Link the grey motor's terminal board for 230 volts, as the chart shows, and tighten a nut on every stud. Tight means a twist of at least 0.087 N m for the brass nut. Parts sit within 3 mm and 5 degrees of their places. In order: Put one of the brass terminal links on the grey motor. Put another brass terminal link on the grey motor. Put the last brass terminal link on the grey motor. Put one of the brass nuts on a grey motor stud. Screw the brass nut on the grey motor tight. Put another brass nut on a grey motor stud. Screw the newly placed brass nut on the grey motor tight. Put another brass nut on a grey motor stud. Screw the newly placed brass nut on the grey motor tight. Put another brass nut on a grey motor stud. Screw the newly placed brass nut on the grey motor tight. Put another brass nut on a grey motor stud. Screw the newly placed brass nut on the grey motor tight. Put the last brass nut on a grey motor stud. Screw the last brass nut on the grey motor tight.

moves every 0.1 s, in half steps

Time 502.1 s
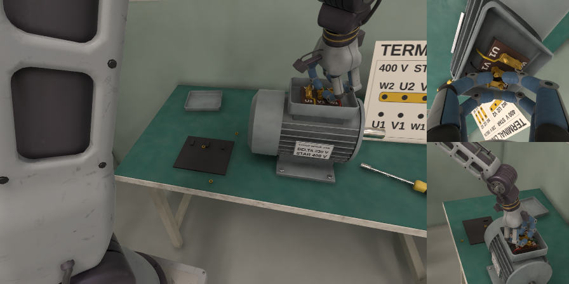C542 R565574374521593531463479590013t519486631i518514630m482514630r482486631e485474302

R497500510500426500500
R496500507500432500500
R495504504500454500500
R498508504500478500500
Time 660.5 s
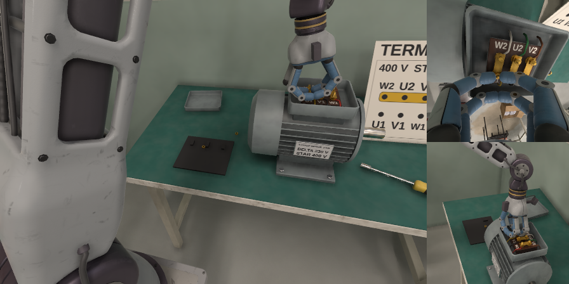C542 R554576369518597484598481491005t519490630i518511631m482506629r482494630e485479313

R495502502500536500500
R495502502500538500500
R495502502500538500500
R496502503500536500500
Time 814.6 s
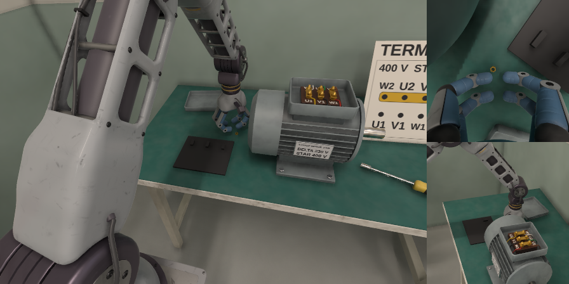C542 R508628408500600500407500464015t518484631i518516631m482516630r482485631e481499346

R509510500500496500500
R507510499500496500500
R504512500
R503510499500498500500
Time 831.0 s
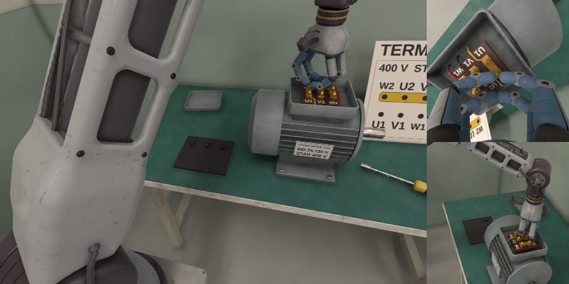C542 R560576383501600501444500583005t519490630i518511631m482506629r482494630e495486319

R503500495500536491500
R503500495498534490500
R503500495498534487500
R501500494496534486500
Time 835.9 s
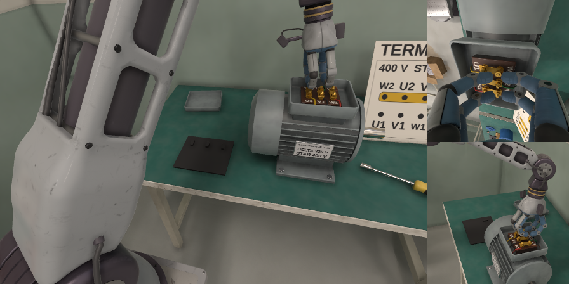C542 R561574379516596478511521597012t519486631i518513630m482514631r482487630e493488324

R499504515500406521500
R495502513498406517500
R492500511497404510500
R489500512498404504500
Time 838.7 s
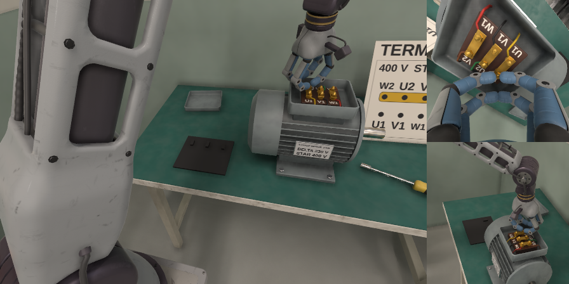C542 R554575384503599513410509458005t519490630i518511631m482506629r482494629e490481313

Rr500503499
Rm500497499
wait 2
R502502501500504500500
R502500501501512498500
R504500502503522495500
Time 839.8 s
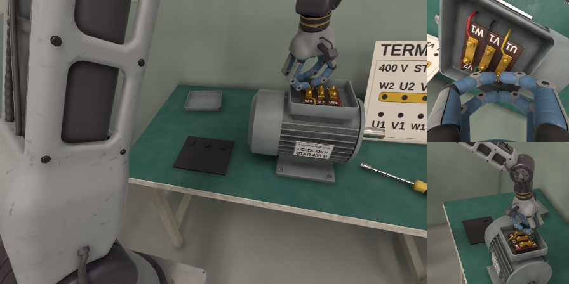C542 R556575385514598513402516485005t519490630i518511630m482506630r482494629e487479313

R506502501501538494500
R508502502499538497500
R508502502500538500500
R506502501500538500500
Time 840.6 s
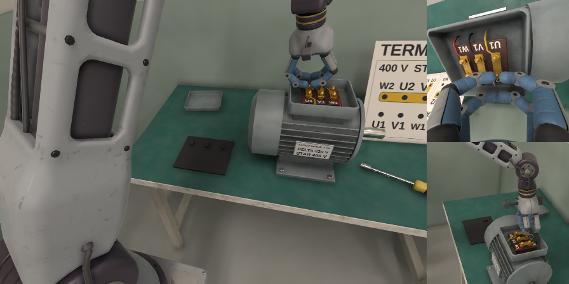C542 R558575384521598502410518540005t519490630i518510630m482506630r482494629e487481316

R507502499500538500500
R507502499500538500500
R507502499501538498500
R505502498501538498500
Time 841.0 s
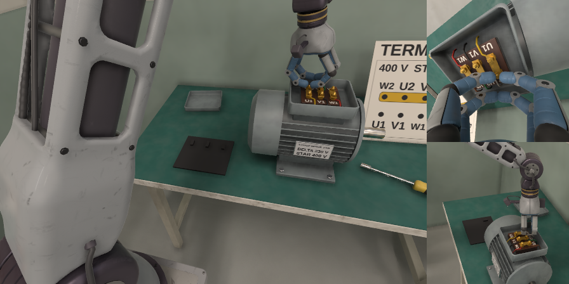C542 R559575384521598496425519564005t519490630i518510630m482506630r482494629e488483319

R505502498500538500500
R506502497500540500500
R506502497500540500500
R505502496500538500500
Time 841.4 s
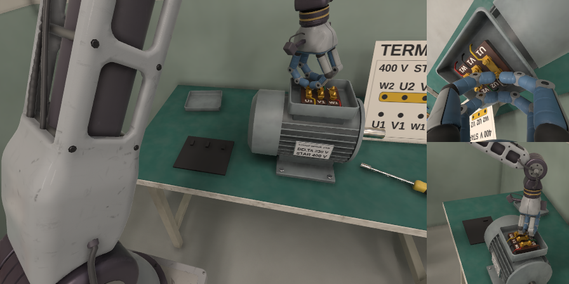C542 R560575383519598490446519582005t519489630i518510630m482506630r482494629e490484321

R505502496499538497500
R503500495501538494500
R503500495503536490500
R500500496504536488500
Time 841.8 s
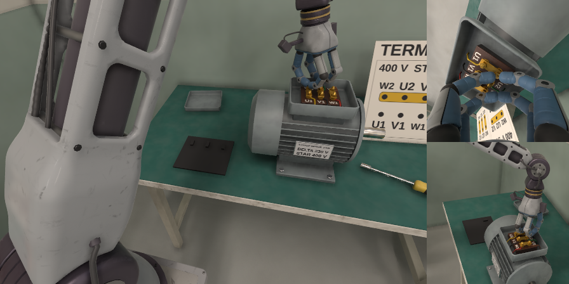C542 R561575382519597486472519594005t519489630i518510630m482506630r482494629e491485322

R500498496502536488500
R500498496502536488500
R500500496502536488500
R500500496501536489500
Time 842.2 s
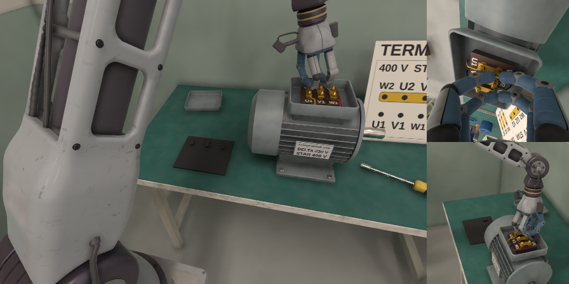C542 R561575380524595482500519598005t519489631i518510630m482506630r482494629e489485322

R500500496499538493500
R500502496498538495500
R500502496499538497500
R500502496500538500500
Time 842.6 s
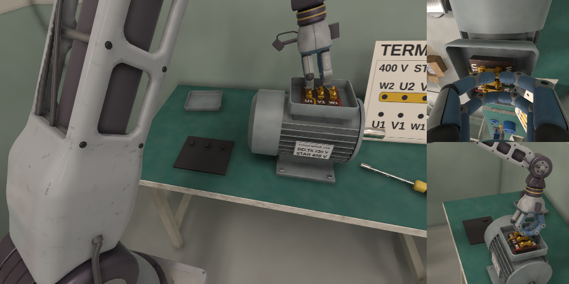C542 R561575379522594475528519594005t519489631i518509630m482506630r482494629e491487325

R500502496500538500500
R500502496500538500500
R498502495500538500500
R498502495500538500500
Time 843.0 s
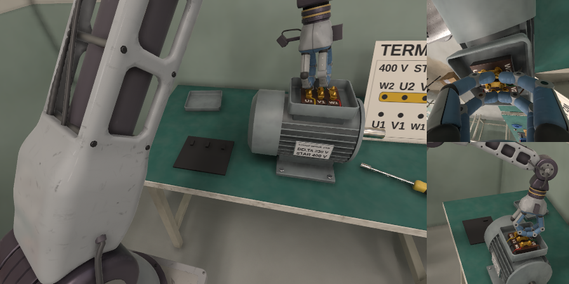C542 R560575378514594470553518583005t519489631i518509630m482506630r482494629e494490327

R498502495500538500500
R497502496502538496500
R496502495506536494500
R496500495506536492500
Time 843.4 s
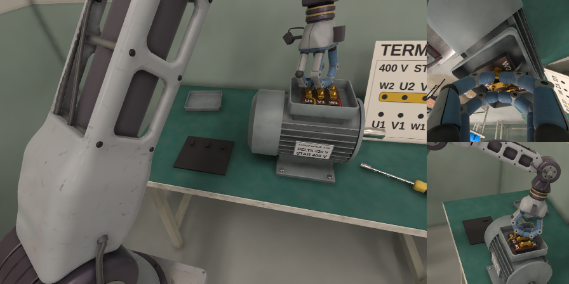C542 R560575377507595469574515565005t519489630i518509630m482506630r482494629e496491327

R495500497506536492500
R495502497506534494500
R495502497503528495500
R496502498502520496500
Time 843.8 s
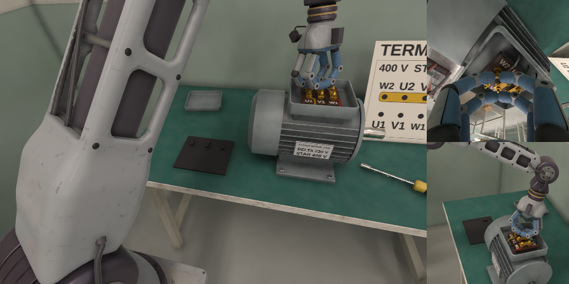C542 R559575376504596471589509545005t519489630i518510631m482506630r482494629e495490326

hold
R499502502500502500500
hold
hold
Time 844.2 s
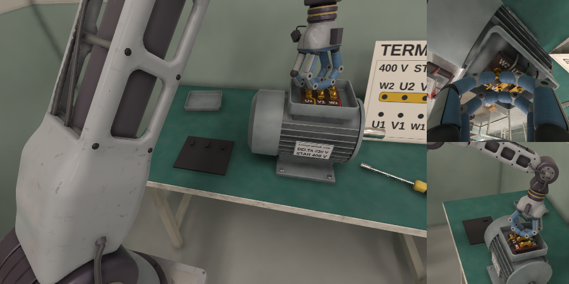C542 R558575376504596472591508541005t519489630i518510631m482506630r482494629e496490325

R500500500500500500500
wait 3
Rt500502500i500496498m500498499r500502499
Rt500501500i500499500m500499500r500501500
Rt500499500i500501500m500501500r500499500
hold
Rt500498500i500502500m500501500r500499500
Rt500498500i500502500m500501500r500499500
Rt500497500i500503500m500505500r500495500
Rt500499500m500506500
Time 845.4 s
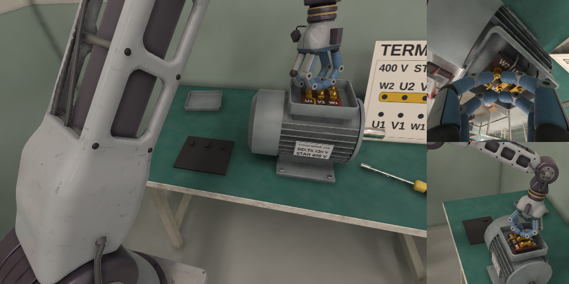C542 R558575376504596472591509541009t519487631i518512631m482509630r482491630e496490325

Rr500495501
Rm500503501
R500500500500498500500
R500496500500492500500
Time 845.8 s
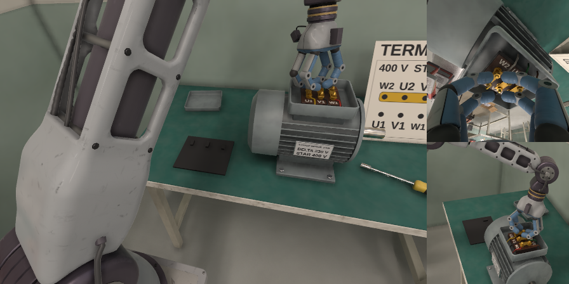C542 R558575376504596472591509542011t519486631i518513631m482514631r482487631e495490325

R501494503498480504500
R504496505494458508500
R508500506490436510500
R509502509491420509500
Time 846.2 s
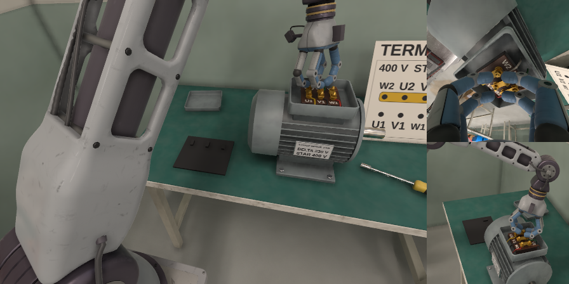C542 R559574377508595470574515566011t519486631i518513631m482514631r482486631e495490326

R507502513494410506500
R502500513496404503500
R502498513500404504500
R502500513500406516500
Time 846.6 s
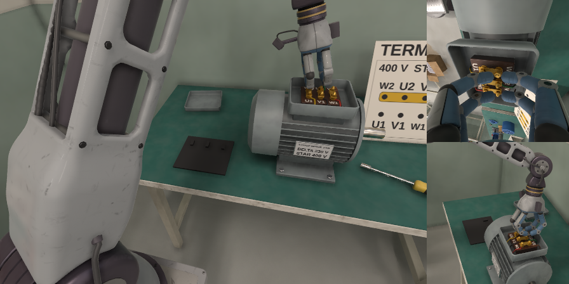C542 R561574380523595478514519597011t519486631i518513631m482514631r482486631e490486323

R501504512498408524500
R498504512495406522500
R494502511494406515500
R492500511497404505500
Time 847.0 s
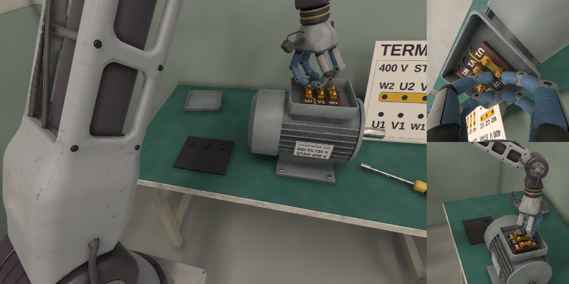C542 R560575383520598490446519582011t519486631i518513631m482514631r482486631e490484321

R488500509499404502500
R486498506500404500500
R485500503502402501500
R484498500501402503500
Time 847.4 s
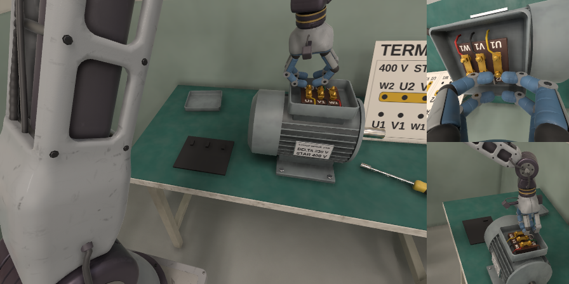C542 R557575385521598505405519526011t519486631i518513631m482514631r482486631e486480315

R488500498500408504500
R490500497498418512500
R495502497497432519500
R496506498498456512500
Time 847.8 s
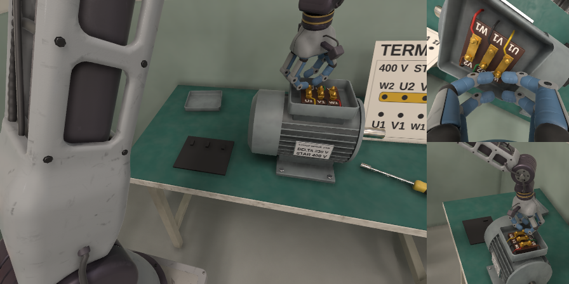C542 R555575384506599513406510467011t519486631i518513631m482514631r482486631e489480313

R498506499500478504500
R498506499
R500504500
hold
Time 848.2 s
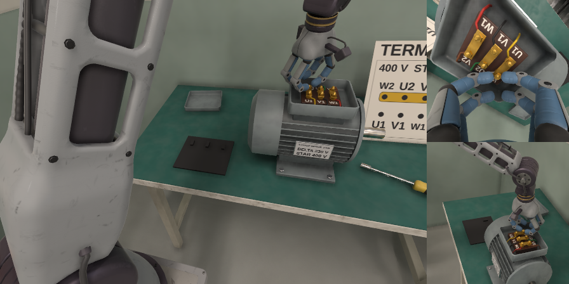C542 R554576384503599513410509458011t519486631i518513631m482514631r482486631e490481313

hold
Rt500503500i500497500m500497500r500503500
Rt500506500i500495500m500495500r500505500
Ri500495500m500495500r500505500
Rt500499500i500499500m500495500r500505500
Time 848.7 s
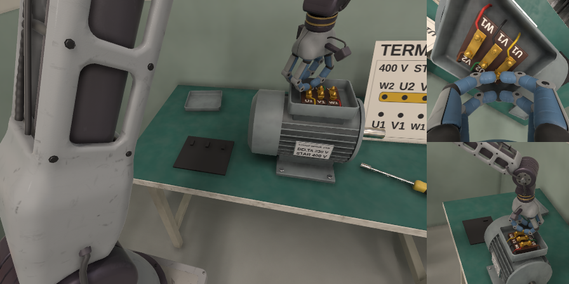C542 R554576384503599513410509458005t519490631i518511632m482509631r482491631e490481313

Ri500500499m500495500r500505500
Rt499501499i500497498m500499499r500501499
Rt500504498i500493497m500497497r500503497
Rt500505498i500493497m500496497r500503497
Ri500493497r500504498
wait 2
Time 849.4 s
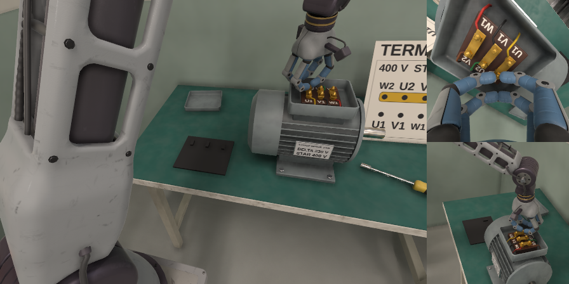C542 R554576384503599513410509458005t519490630i518511631m482506630r482494630e490481313

R500502500500502500500
R502500501500510500500
R502500501502520496500
R504500502502530492500
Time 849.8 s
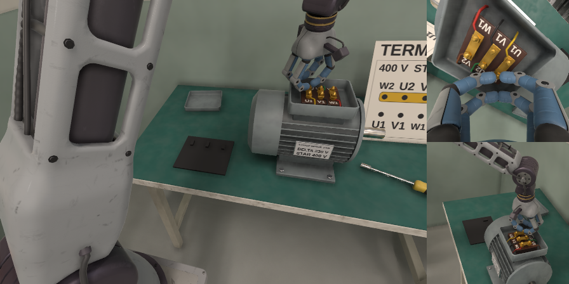C542 R555576385505599513407510465005t519490630i518511631m482506630r482494630e489480313

R504500502504534488500
R504502502502536488500
R504502502501536489500
R506502501501536494500
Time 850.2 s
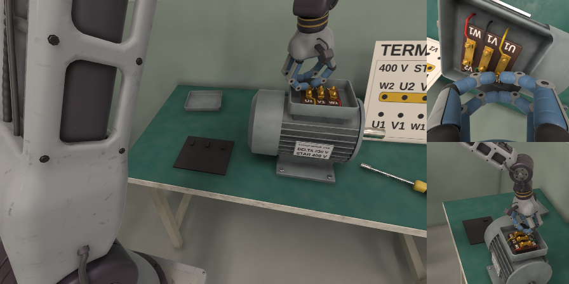C542 R556576385517598512402518491005t519490631i518510631m482506630r482494630e486479313

R506502501501538498500
R506500501500538500500
R506500501500538500500
R506500501500538500500
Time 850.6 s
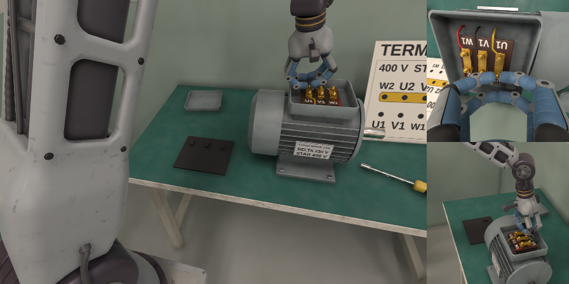C542 R557576385520598507404519519005t519490631i518510631m482506630r482494630e486480315

R506502501500538500500
R507502499500538500500
R507502499500538500500
R507502499500538500500
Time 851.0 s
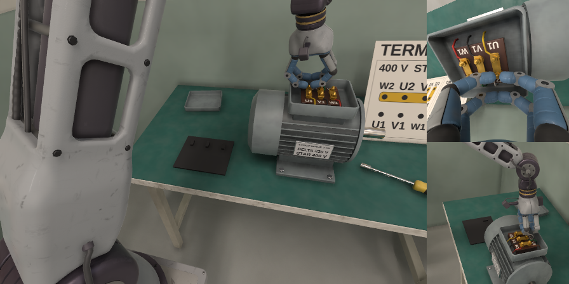C542 R558576384521598501413519545005t519490631i518510631m482506630r482494630e487481317

R505502498500538500500
R505502498500538500500
R505502498500538500500
R505500498500538500500
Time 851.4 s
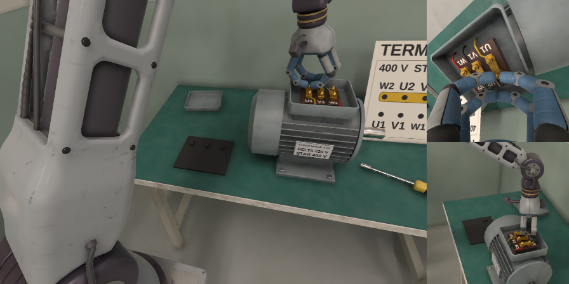C542 R559576384521598494429519568005t519490631i518510631m482506630r482494630e489483319

R506500497500538500500
R506500497500536500500
R505500496501536498500
R505500496502538496500
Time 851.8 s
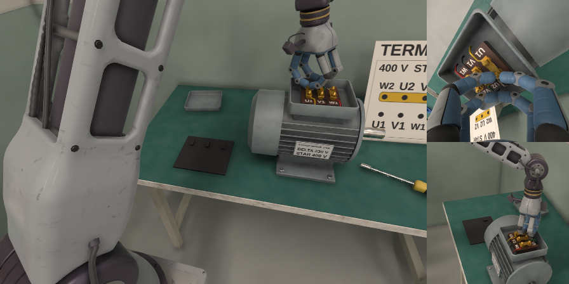C542 R560576383519598489451519585005t519490631i518510631m482506630r482494630e490485321

R505500496503538495500
R503500495502536492500
R502498496503536490500
R502500496502536488500
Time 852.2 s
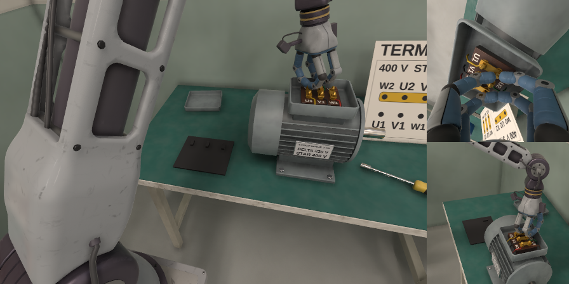C542 R561575381520597485478519596005t519490631i518510631m482506630r482494630e490485322

R500500496502536488500
R500500496502536488500
R500500496499536488500
R500500496499536493500
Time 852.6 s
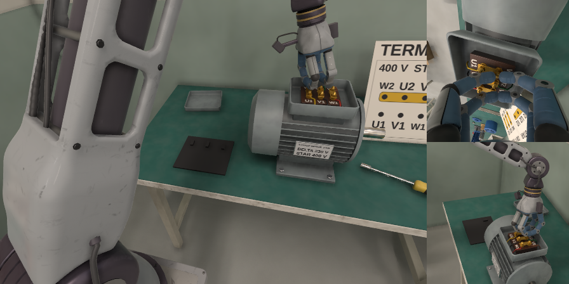C542 R561575380524595480506519598005t519489631i518510631m482506630r482494630e490485323

R498500495500538496500
R499500493499538497500
R498502495498538499500
R498502495500538500500
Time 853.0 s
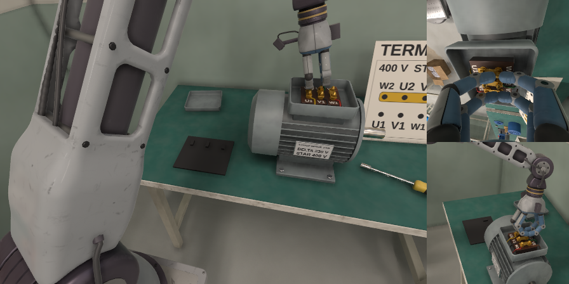C542 R561575379520594473533519592005t519489631i518510631m482506630r482494630e492488325

R498502495500538500500
R498502495500538500500
R498502495500538500500
R497502494501536498500
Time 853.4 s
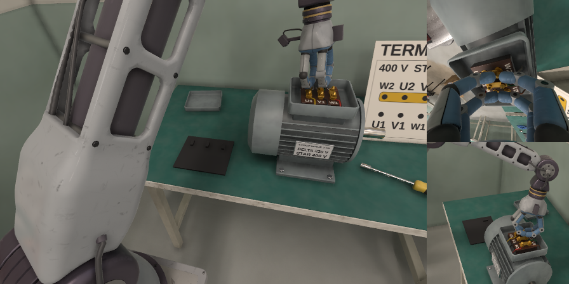C542 R560575378512594469558519579005t519489631i518510631m482506630r482494630e494490327

R496502495502536496500
R496502495505538496500
R496500495507536495500
R495502497506536492500
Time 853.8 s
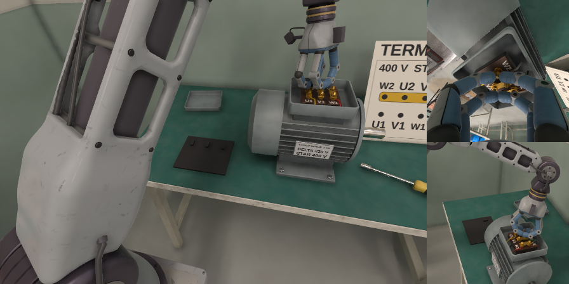C542 R559575377506595470578514561005t519490631i518510631m482506630r482494630e496491326

R495502497505534491500
R496502500503530495500
R496502500502522496500
hold
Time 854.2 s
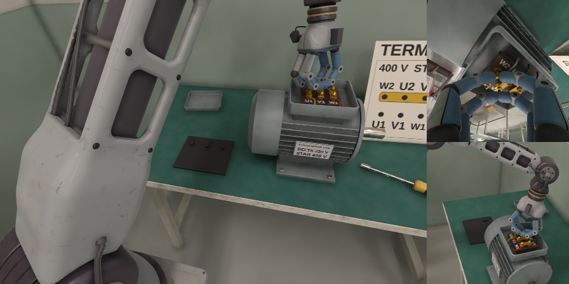C542 R558575376504596471590509542005t519490631i518510631m482506630r482494630e496490325

R500502500500502500500
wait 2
R499502502500500500500t500502499i500496498m500498499r500502499
Rt500501500i500499500m500499500r500501500
Rt500499500i500501500m500501500r500499500
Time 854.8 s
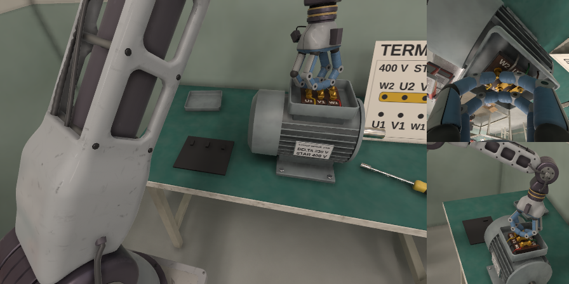C542 R558575376504596472591509541005t519490631i518510631m482507630r482493630e496490325

hold
Rt500498500i500502500m500501500r500499500
Rt500498500m500501500r500499500
Rt500496500i500504500m500503500r500497500
Rt500498500i500503500m500504500r500496500
Ri500502500m500505500r500495500
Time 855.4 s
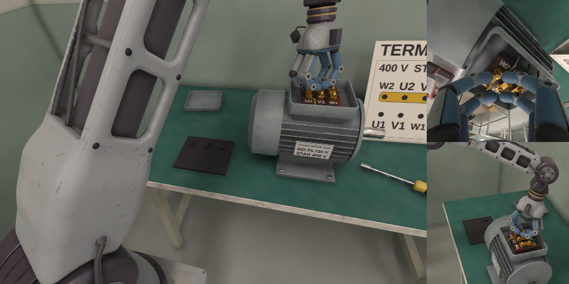C542 R558575376504596471591509541013t519486631i518514631m482510630r482490630e496490326

hold
R500498500500498500500
R503494499500492500500i500499500
R504492500498482504500
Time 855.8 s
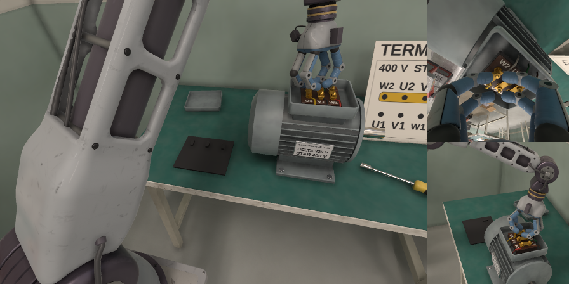C542 R559574376505596472589509545012t519486631i518514631m482513630r482487630e495490325

R507496504494458508500
R507500508492436511500
R506502510491418509500
R505500512493408505500
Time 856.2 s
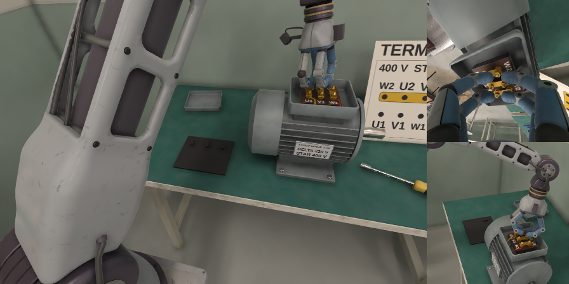C542 R560574378513595470555518581012t519486631i518514631m482513630r482487630e494490327

R501500514496404503500
R500500513502406505500r500500501
R500502513500406516500
R501502512498408524500
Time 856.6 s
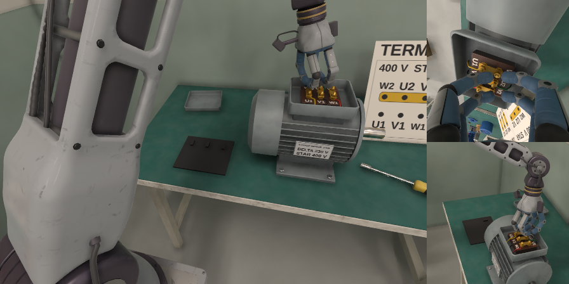C542 R561574381522596483488520597012t519486631i518514631m482513630r482487631e490485323

R498502512496408520500
R494500511495406513500
R492502511496404507500
R491502509498402504500
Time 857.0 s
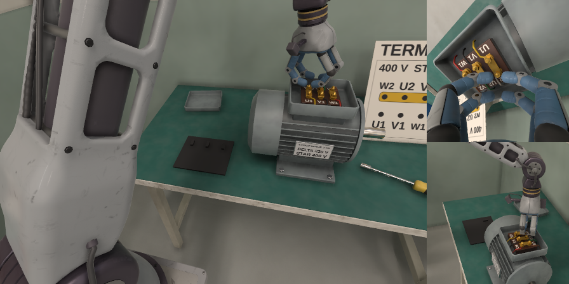C542 R559575384521598495426519565012t519486631i518514631m482513630r482487631e489483320

R488498505500402500500
R485498503502404501500
R484500500501404503500
R488500498500406504500
